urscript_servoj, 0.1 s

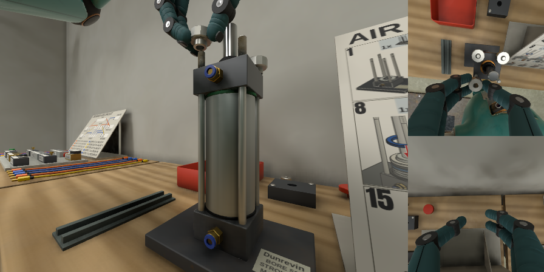R joints 122 76 -56 90 -88 105 -47, 574 -278 265, 34 0 -94, 1 -100 1, 33, tips 0 -26 145, 12 24 146, -12 24 146. L joints 144 77 -68 126 -46 100 0, 308 150 241, 0 0 -100, 4 -100 0, 15, tips 0 18 145, 12 -15 147, -12 -13 146. Torso joints 381. Base. Head 34 0. Camera 169 51 127, 82 57 0, 57 -82 0
servoj([2.1359, 1.3308, -0.9826, 1.5738, -1.5307, 1.8275, -0.8264]) # right
rq_move(189) # right
set_thumb([0.000, -0.026, 0.145]) # right
set_index([0.012, 0.024, 0.146]) # right
set_middle([-0.012, 0.024, 0.146]) # right
servoj([2.5200, 1.3444, -1.1835, 2.2064, -0.7994, 1.7485, 0.0057]) # left
rq_move(225) # left
set_thumb([0.000, 0.018, 0.145]) # left
set_index([0.012, -0.015, 0.147]) # left
set_middle([-0.012, -0.013, 0.146]) # left
set_torso([0.381])
set_base([0.000, 0.000, 0.0000])
set_head([0.6010, 0.0001])

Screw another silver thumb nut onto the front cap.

rq_move(188) # right
servoj([2.5118, 1.3429, -1.1847, 2.2197, -0.8070, 1.7364, 0.0123]) # left
rq_move(255) # left
set_thumb([0.000, 0.010, 0.143]) # left
set_index([0.012, -0.010, 0.144]) # left
set_middle([-0.012, -0.006, 0.143]) # left
